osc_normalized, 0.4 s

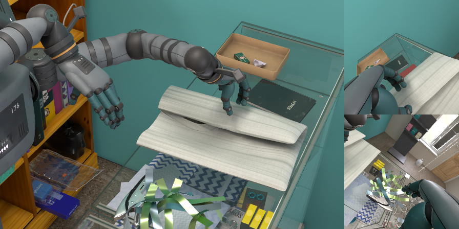R 318 60 1224, 0 0 -100, 100 0 0, 96, tips 15 -12 123, 21 106 124, 4 106 125, -13 107 122, -28 104 102. L 526 397 1079, 20 3 -98, -23 -97 -7, 36, tips 15 -21 124, 24 -72 125, 6 -72 125, -10 -40 66, -22 -40 59. Camera 862 -734 2009, -32 70 -64, 89 45 4

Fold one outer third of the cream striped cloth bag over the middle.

[0.000, 0.002, 0.000, 0.000, 0.000, 0.000, -1.00, 0.000, 0.000, 0.000, 0.000, 0.000, 0.000, 0.000, 0.000, 0.000, 0.000, 0.000, 0.000, 0.000, 0.000, 0.000, 0.146, 0.072, 0.073, 0.219, -0.058, -0.798, 0.24, 0.000, 0.000, 0.000, 0.000, 0.000, 0.000, 0.000, 0.000, 0.000, 0.000, 0.000, 0.000, 0.000, 0.000, 0.000]
